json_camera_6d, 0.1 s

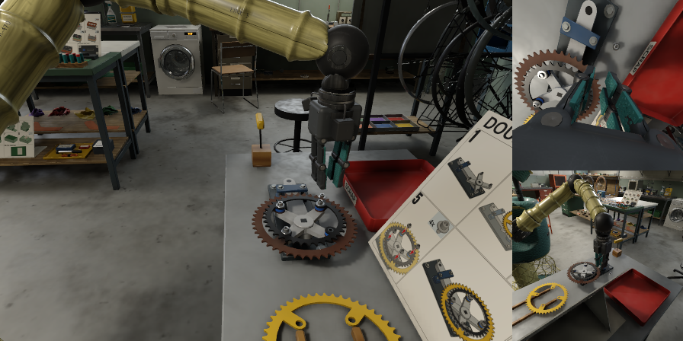R 141 8 657, 0 87 49, 98 -11 19, 21. Base. Camera 1312, 0 -87 -48
{"arm": {"position": [0.141, 0.008, 0.657], "rotation": [-0.217, -0.477, 0.852, 0.976, -0.107, 0.189], "gripper": 0.021}, "base": [0.000, 0.000, 0.000]}

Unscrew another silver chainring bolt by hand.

{"arm": {"position": [0.130, 0.016, 0.643], "rotation": [0.233, -0.468, 0.852, 0.972, 0.117, -0.202], "gripper": 0.021}, "base": [0.000, 0.000, 0.000]}
